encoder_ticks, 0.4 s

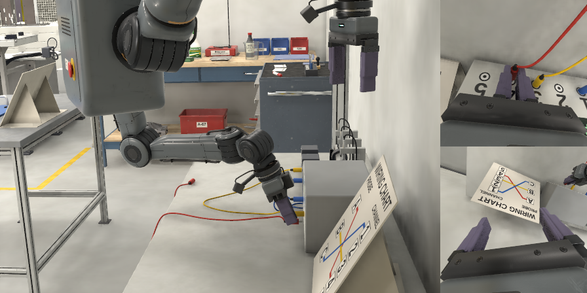R joints -10 135 20 120 -68 40 140, 389 -367 453, 0 0 -100, 0 100 0, 94. L joints 10 6 -46 99 -18 -78 38, 420 -55 56, 36 -19 -91, 47 88 0, 14. Torso joints 559. Base. Camera -266 -1352 643, 35 90 -26, 93 -37 -3
1936,3587,2274,3411,1271,2505,3641,94,2158,2120,1522,3179,1845,1159,2481,14,559,0,0,2048

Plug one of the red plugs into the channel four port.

1936,3587,2274,3411,1271,2505,3641,94,2163,2115,1523,3169,1846,1162,2479,0,559,0,0,2048
